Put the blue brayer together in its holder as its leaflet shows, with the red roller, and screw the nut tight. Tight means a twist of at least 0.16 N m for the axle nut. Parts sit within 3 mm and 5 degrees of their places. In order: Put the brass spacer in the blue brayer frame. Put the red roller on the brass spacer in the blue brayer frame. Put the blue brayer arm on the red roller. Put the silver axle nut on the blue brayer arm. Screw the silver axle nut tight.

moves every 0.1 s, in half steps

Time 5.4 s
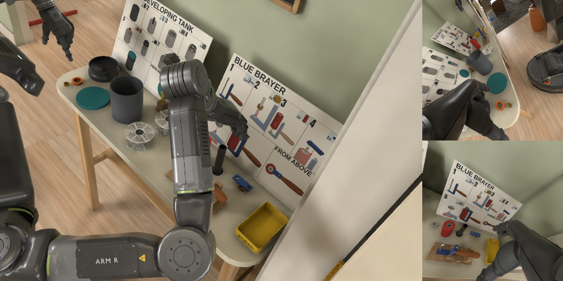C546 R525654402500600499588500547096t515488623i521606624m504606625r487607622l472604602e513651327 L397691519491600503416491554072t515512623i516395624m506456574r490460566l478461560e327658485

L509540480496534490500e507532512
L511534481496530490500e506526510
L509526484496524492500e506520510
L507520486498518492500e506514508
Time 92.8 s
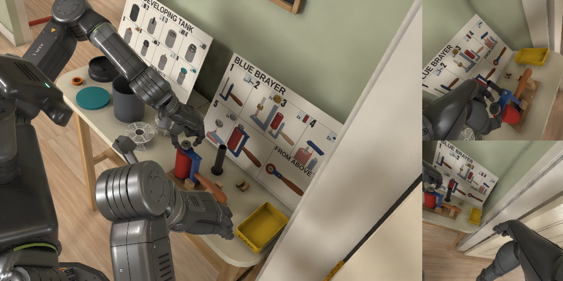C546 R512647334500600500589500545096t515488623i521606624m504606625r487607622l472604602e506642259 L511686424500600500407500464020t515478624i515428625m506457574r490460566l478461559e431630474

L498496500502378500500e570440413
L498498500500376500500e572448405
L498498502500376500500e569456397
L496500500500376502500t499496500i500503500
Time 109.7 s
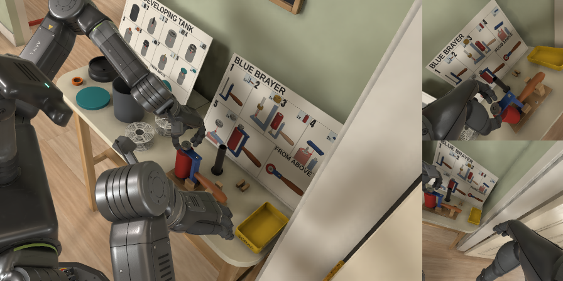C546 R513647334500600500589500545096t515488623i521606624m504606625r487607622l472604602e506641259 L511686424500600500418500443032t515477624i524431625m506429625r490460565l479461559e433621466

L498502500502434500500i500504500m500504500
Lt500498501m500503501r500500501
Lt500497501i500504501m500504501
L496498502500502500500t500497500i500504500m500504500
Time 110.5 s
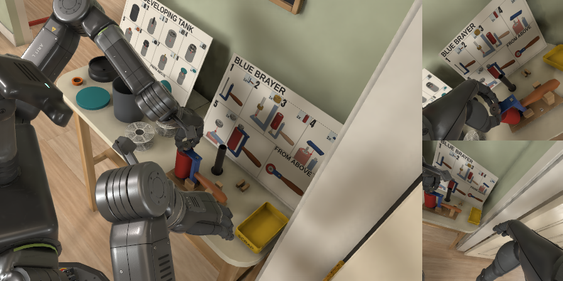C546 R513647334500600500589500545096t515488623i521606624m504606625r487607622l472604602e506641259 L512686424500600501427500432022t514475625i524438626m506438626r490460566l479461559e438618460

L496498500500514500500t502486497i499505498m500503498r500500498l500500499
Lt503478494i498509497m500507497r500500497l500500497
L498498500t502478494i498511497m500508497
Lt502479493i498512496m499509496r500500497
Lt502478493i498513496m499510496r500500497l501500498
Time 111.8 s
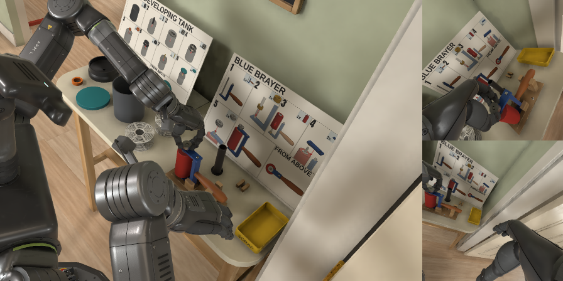C546 R512647334500600500589500545096t515488623i521606624m504606625r487607622l472604602e506641259 L511687424500600500404500471015t515469624i527441625m506438625r490459557l479459552e430625471

L498500500500540500500i494518492m500519490r499499499l500499499
L498500500500540500500
L498500500500540498500
L498500500500540500500m496519491r500499499e487522519
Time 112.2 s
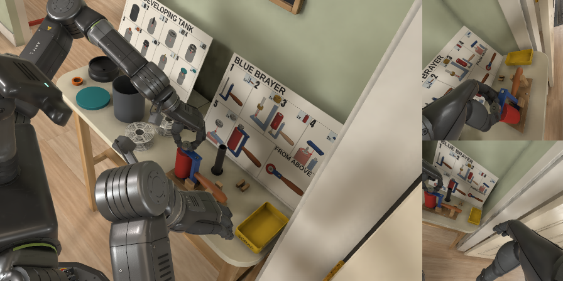C546 R512647334500600500589500545096t515488623i521606624m504606625r487607622l472604602e506641259 L511687424500600501400500498016t515470624i526441625m510438625r490458557l478458551e427631476

L498498500498540500500
L500498500500540500500
L500498500500540500500
L500500502500542500500t505466485i496517493m501516492r500499500
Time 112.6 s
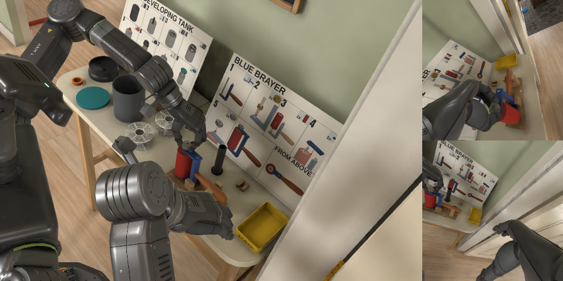C546 R512647334500600500589500545096t515488623i521606624m504606625r487607622l472604602e506641259 L511687424500600501403500525015t516470624i525440625m504440625r490458556l478458551e426635479

L498500500498542500500t505463482i495519491m502517491
L498498500500540500500
L496500498500540500500t503462482i496520491e506524508
L498500498500540498500t500462482m498516492
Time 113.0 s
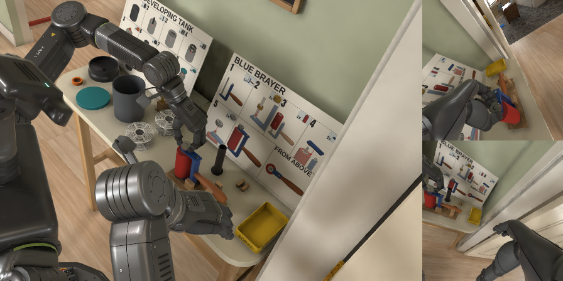C546 R513647334500600500589500545096t515488623i521606624m504606625r487607622l472604602e506642259 L511687424500600500413500550016t520471624i523438625m507440624r490457556l478458551e427641481

L496500500500540498500
L496500500500540500500
L498498500500542500500
L500498498500542500500t499467485i495519492m502514493
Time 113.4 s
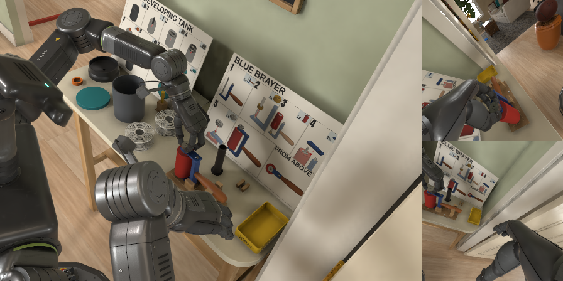C546 R512647334500600500589500545096t515488623i521606624m504606625r487607622l472604602e506642259 L511687423500600500430500572014t518469624i525439625m503440624r490457556l478458551e429646482

L500498500500540500500t498470487i495517493m502513494e524516495
L498498498500540500500t498467485i496518492m502514493
L498498500500540500500t499463483i496521491m501516492
L498498500500540500500m500517491
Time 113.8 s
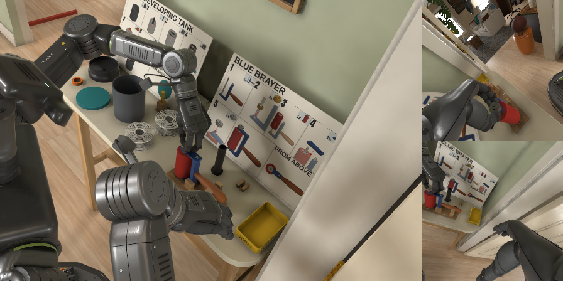C546 R512647334500600500589500545096t515488623i521606624m504606625r487607622l472604602e506641259 L511687423500600500452501588015t516470624i525440625m506439625r490457556l478458551e434650481

L498498500500542500500
L498498498500542500500e529510487
L498500496502540500500
L500500496502540500500
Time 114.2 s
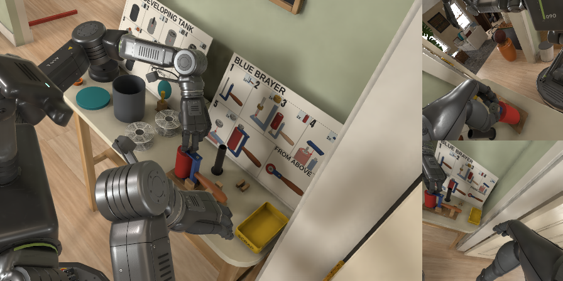C546 R512647334500600500589500545096t515488623i521606624m504606625r487607622l472604602e506642259 L510687424500600499477501597015t514469624i524440625m503439625r490457556l478458551e439652479

L500498498502540500500
L500498498500540500500
L500498498500540500500e531502479
L500498498500540500500
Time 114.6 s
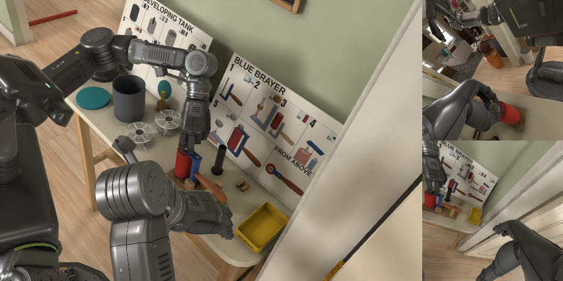C546 R512647334500600500589500545096t515488623i521606624m504606625r487607622l472604602e506642259 L510687424500600499504501600015t514469624i524440625m503439625r490457556l478458551e445654475

L500498498500530500500
hold
hold
hold
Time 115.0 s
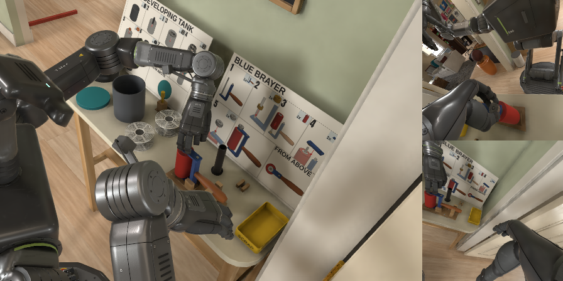C546 R512647334500600500589500545096t515488623i521606624m504606625r487607622l472604602e506642259 L510687424500600499518501598015t514469624i524440625m503439625r490457556l478458551e449654473

L498498500500500500500
hold
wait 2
L498498500500500500500
hold
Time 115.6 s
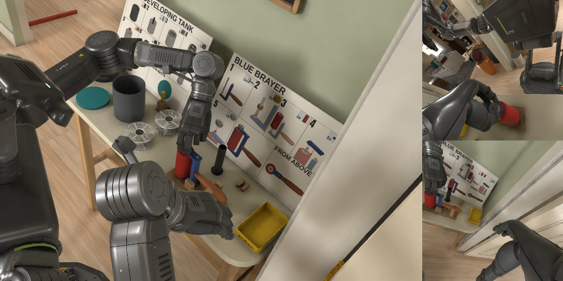C546 R512647334500600500589500545096t515488623i521606624m504606625r487607622l472604602e506642259 L510687424500600499518501598015t514469624i524440625m503439625r490457556l478458551e449654473

Lm502519491
hold
Lt501468486i496518493m501517492
L498498500t501486496i498507498m498508497
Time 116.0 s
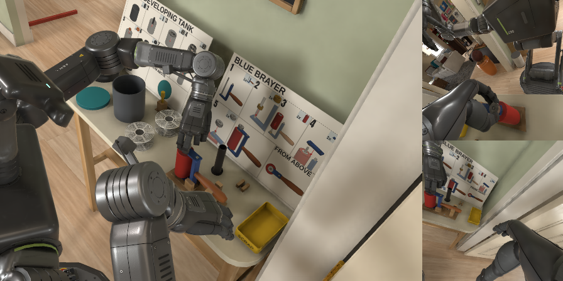C546 R513647334500600500589500545096t515488623i521606624m504606625r487607622l472604602e506642259 L510687424500600499518501598016t512470624i525441625m507438625r490457556l478458551e449654473

L500500500502500498500t502500500i499499500m497501499
L502500500t502501500i499498500m498500499
Lt502501500i499497500m499499500
Lt501501500i500498500m499498500
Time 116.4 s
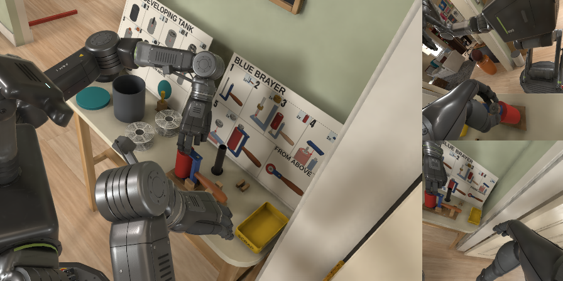C546 R513647334500600500589500545096t515488623i521606624m504606625r487607622l472604602e506642259 L511687424501600499518500598021t514473624i524437626m505437625r490457556l478458551e449654473

Lt501503499i500496499m499495500
L498498500t501509499i500490499m500490500r500500503l500501501
Lt501513500i499483499m501486500r500501504l501502505
Lt500510500i499486500m502490500r500502507l500502504
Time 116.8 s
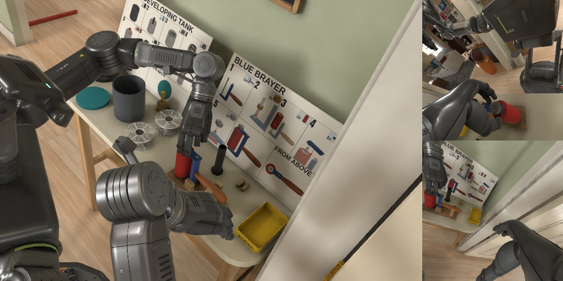C546 R513647334500600500589500545096t515488623i521606624m504606625r487607622l472604602e506642259 L511687424501600499518500598043t515483624i524424625m505425625r490458559l479460554e449654473

Lt500505500i499494500l500502506
L498498500500498500500t500496500i500500501m501500500r500502506l500501504
L498496500500476500500t500493500i500505500m501505500l501500504
L496496502502440500500i500504500
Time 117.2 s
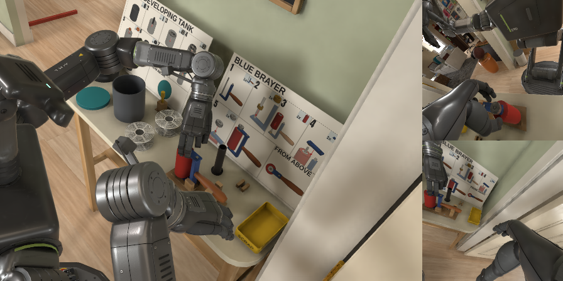C546 R513647334500600500589500545096t515488623i521606624m504606625r487607622l472604602e506642259 L511687423500600500508500600041t515480624i524423625m506425625r490460566l479461559e448654474

L494496502502414500500i500505500m500505500e432482541
L494496502500404500500i500504500
L496496500498400498500t500502500i500501500m500499500e425466531
L498498498498400498500t501494499i500502500m500503499r500500499l500500499
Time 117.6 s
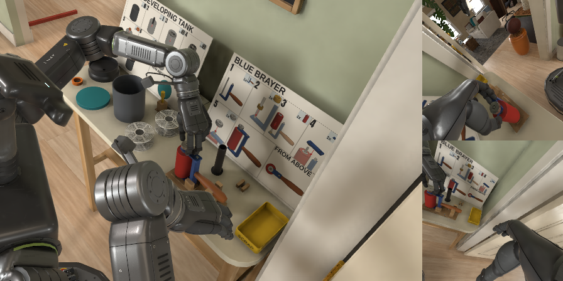C546 R512647334500600500589500545096t515488623i521606624m504606625r487607622l472604602e506641259 L511687424500600501447499585037t515479624i524427625m506428625r490460566l479461560e435650481

L498498498500402498500t500499500m500501500l500501500e444446507
L498498498500402500500t500494500i500503500m500504500l500500499
L498496500500400500500t501486497i499508499m500507498r500500497l500500498
L498496498498402498500t500502501i500500501m500499501r500500501l500500501e489426468
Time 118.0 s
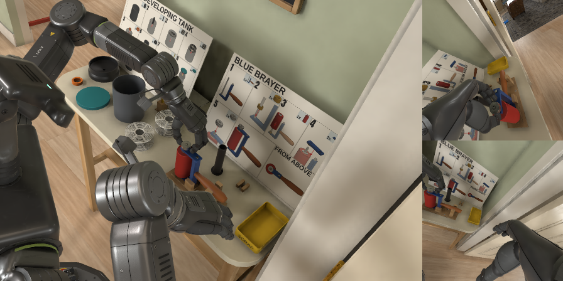C546 R512647334500600500589500545096t515488623i521606624m504606625r487607622l472604602e506642259 L511687424499600501406499534023t515471623i523432625m506434624r490460564l479461558e426639481

L498496498500424498500i500498501l500500501
L500496496500460498500t500508502r500500502
Li500499500m500498500
Lt500498500i500502500m500501500
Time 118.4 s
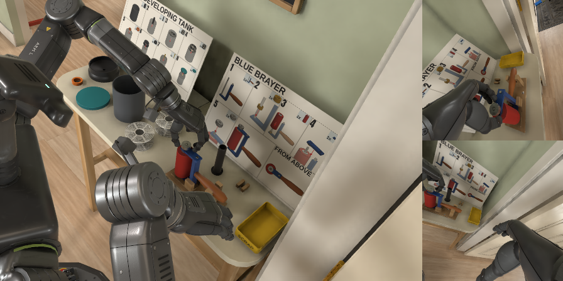C546 R513647334500600500589500545096t515488623i521606624m504606625r487607622l472604602e506642259 L511687423500600501400500509035t515479625i524429626m506429626r490460566l479461559e426631477

Lt500492500i500507500m500506500
L496498500500502500500
L496498500t500493500i500507500m500506500
L496498500500502500500t500500499i500507499m500506499
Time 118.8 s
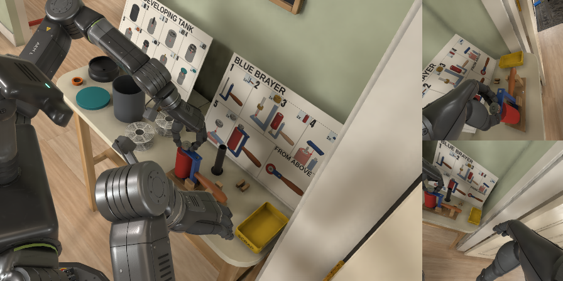C546 R512647334500600500589500545096t515488623i521606624m504606625r487607622l472604602e506642259 L511687423500600501401500510022t515472625i524436626m506435626r490460566l479461559e426631477

L498500500500502500500i500507499m500506499
Lt500495498i500502499m500501499
Lt501482496i499505498m500504498r500499498l500500499
Lt503471491i498510496m499508496r500500497l501500497
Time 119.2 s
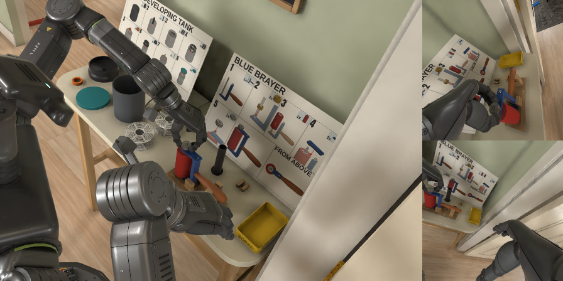C546 R513647334500600500589500545096t515488623i521606624m504606625r487607622l472604602e506642259 L511687423500600501401500511019t514472624i524438625m506437625r490460565l478461559e426632477

Lt504468488i498514495m499512494
Lt504470489i497515495r500500497
Lm500513495r500500497l501500498
L500496500500504500500t505466485i496518493m500515493r500500497l500500498
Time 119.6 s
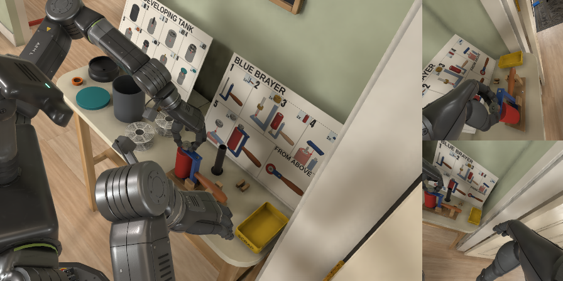C546 R512647334500600500589500545096t515488623i521606624m504606625r487607622l472604602e506642259 L511687423500600501401500511017t514470624i524438625m506438625r490460562l479461556e426632477

L500498502500518500500t506462482i497520492m500517492r500500497l500500498
L500498502500530500500r500500497l500500498
L498498502498538500500l500499498
L498498500500540500500t505462482i496520492r500499498l500499498
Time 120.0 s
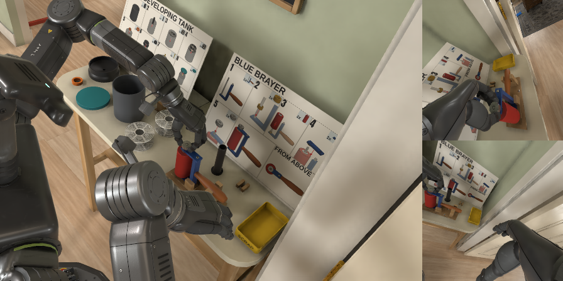C546 R512647334500600500589500545096t515488623i521606624m504606625r487607622l472604602e506642259 L511687424500600500405500531017t515469624i525438625m507438625r491460559l479460553e425635479

L498498500500540500500
L500498500500540500500e504524510
L500498500498542500500r499499499l500499499
L500498500500542498500
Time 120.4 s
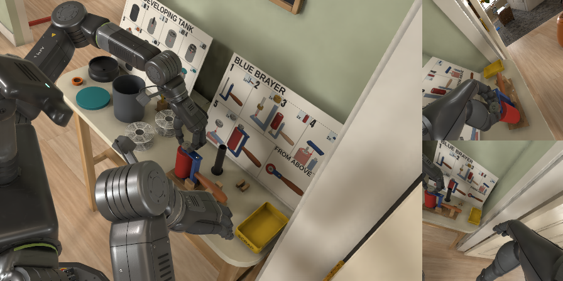C546 R512647334500600500589500545096t515488623i521606624m504606625r487607622l472604602e506642259 L511687424500600500417500556017t515469624i525438625m507438625r490459557l478459552e427641481

L498498500500540498500
L498498498500540500500r500499499l500499499
L498498498500540500500
L498496498500540500500e520518497
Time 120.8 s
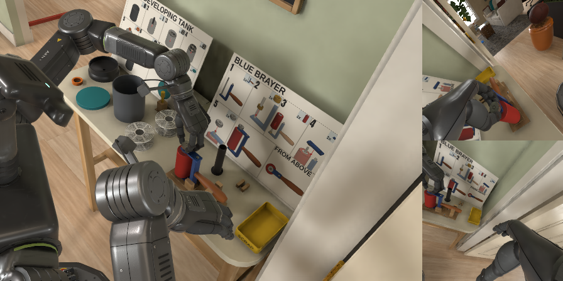C546 R513647334500600500589500545096t515488623i521606624m504606625r487607622l472604602e506642259 L511687424500600500435500576016t517469624i525438625m507438625r490458556l478458551e430646482

L498496498500540500500
L500496498500542500500
L498496498500542500500
L498496498500538500500
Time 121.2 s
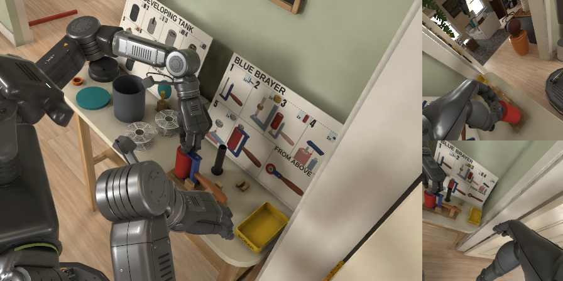C546 R513647334500600500589500545096t515488623i521606624m504606625r487607622l472604602e506642259 L511687424500600500458500591015t521469624i525438626m507440624r490458556l478458551e435650481

L496496498500530500500t498462482i495521491m499514493r500499499
L496496500500520500500e514502493
L496498500500496500500t495463482
hold
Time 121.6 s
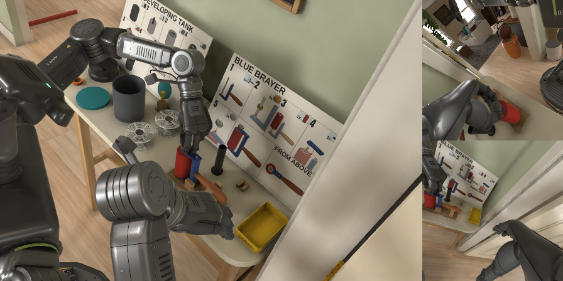C546 R513647334500600500589500545096t515488623i521606624m504606625r487607622l472604602e506641259 L511687424500600500464500593015t521469624i524437626m506440624r490457556l478458551e437651480

hold
Lt495463482
hold
hold
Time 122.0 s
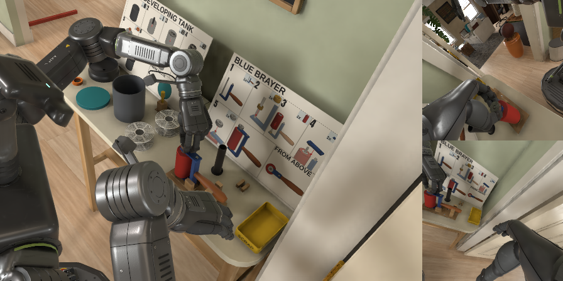C546 R513647334500600500589500545096t515488623i521606624m504606625r487607622l472604602e506642259 L511687424500600500462500593016t521469624i524437626m506440624r490457556l478458551e436651480

L498498500500508500500t494463482
L498498500500514500500
L498498500500518500500
L498498498500518498500t493463482m499513494
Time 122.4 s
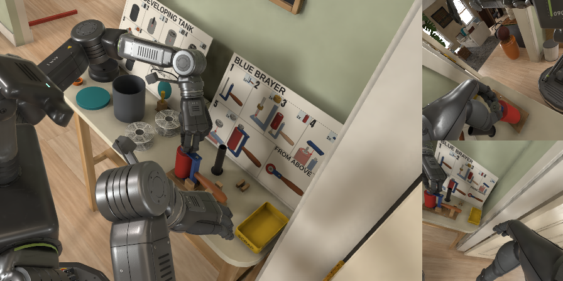C546 R513647334500600500589500545096t515488623i521606624m504606625r487607622l472604602e506642259 L511687424500600500470500595015t520469624i524437626m506440624r490457556l478458551e438651480

hold
L496498498500506500500
Lt492463482
hold
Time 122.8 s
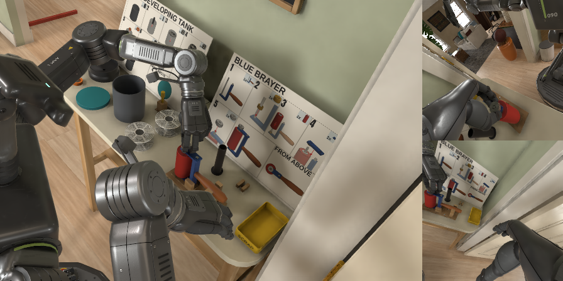C546 R512647334500600500589500545096t515488623i521606624m504606625r487607622l472604602e506642259 L511687424500600500473500596015t518469624i524437626m505439625r490457556l478458551e439652479

hold
L498498500500506500500
L500498500500510500500t493464482m501514493
L500498500500512500500
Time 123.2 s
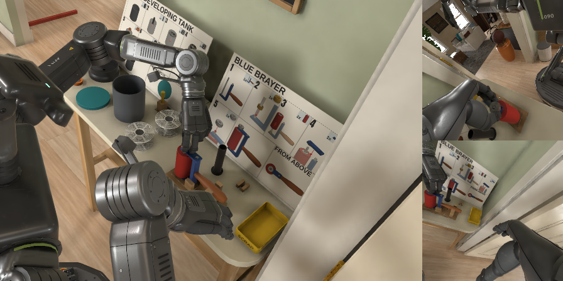C546 R512647334500600500589500545096t515488623i521606624m504606625r487607622l472604602e506642259 L511687424500600500477500597016t516469624i524437626m506439625r490457556l478458551e439652479

hold
hold
Lt497465484i496520492m500513494
L498498498500500500500t497482494i498510497m500507497
L498498498502498500500t501500500i501500500m500501500
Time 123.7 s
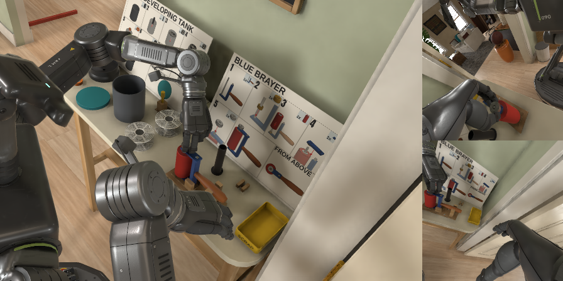C546 R512647334500600500589500545096t515488623i521606624m504606625r487607622l472604602e506642259 L511687424500600500478500598017t515470624i524437626m506439625r490457556l478458551e440653479

Lt500501500i500499500m500499500
L498494500500498498500t500499500
L498476500t499499500m500499500
L498452502500498500500t499500499i500499500m500498500
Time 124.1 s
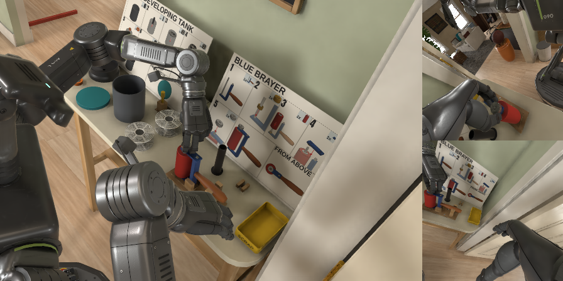C546 R513647334500600500589500545096t515488623i521606624m504606625r487607622l472604602e506642259 L511686424500600500477500597021t516472625i524435626m506437625r490457556l478458551e440652479

L492428500500488500500t499506499i500493500m500492500r500502502l500501502
Re500500500 L482418497500476500500t500512499i500487499m500486500r500501503l500501503e476454499
L466420492500460500500t500515500i500485499m500484500r500502507l501502506
L454426490500448500500t500510500i500491500m500490500l500501504
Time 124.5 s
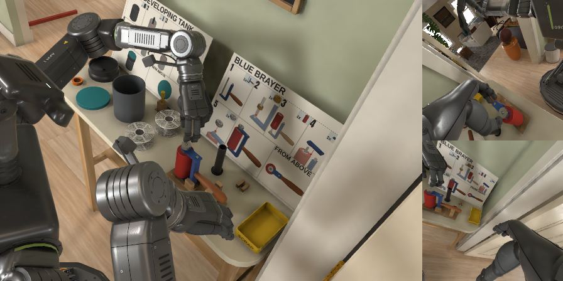C546 R513647334500600500589500545096t515488623i521606624m504606625r487607622l472604602e506642259 L509671423500600500463500593043t515482624i524424625m506424625r490459559l478459554e436644478

L448436490500442500500
L452442494500446500500r500500502l500500502
L462452496500456500500r500500502e448460500
L474462495500466500500r500500502e460468498
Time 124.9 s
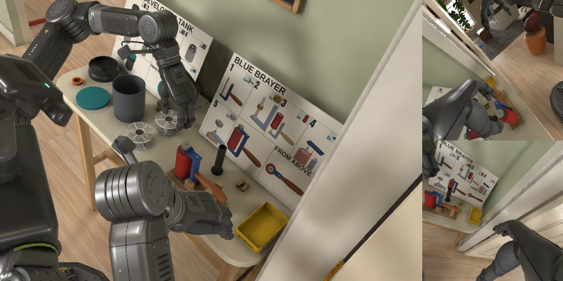C546 R512647334500600500589500545096t515488623i521606624m504606625r487607622l472604602e506642259 L500660422500600501433500574052t515487624i524420626m506420625r490460564l478460557e423636480

L484478497500480500500r500500502l500500501e476480497
L492490498r500500502
hold
Ll501501501
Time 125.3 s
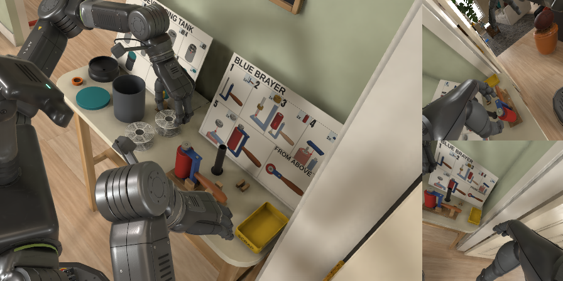C546 R512647334500600500589500545096t515488623i521606624m504606625r487607622l472604602e506642259 L498658421500600501427500568052t515487624i524420626m506420625r490460566l478460558e420634480

hold
hold
hold
L498498498
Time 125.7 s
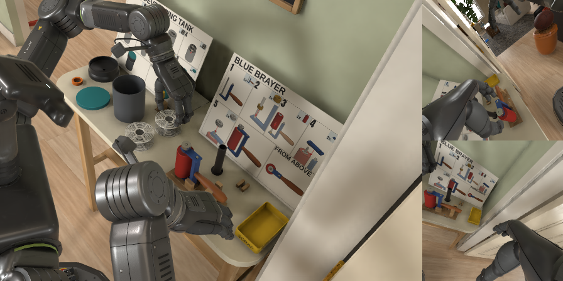C546 R512647334500600500589500545096t515488623i521606624m504606625r487607622l472604602e506642259 L498658421500600501427500568052t515487624i524420626m506420625r490460566l479461559e420634480

hold
hold
L498498500
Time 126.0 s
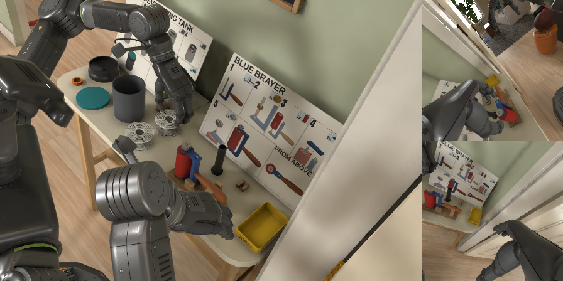C546 R513647334500600500589500545096t515488623i521606624m504606625r487607622l472604602e506642259 L498658421500600501427500568052t515487624i524420626m506420625r490460566l479461559e421634480

hold
hold
hold
hold
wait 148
done
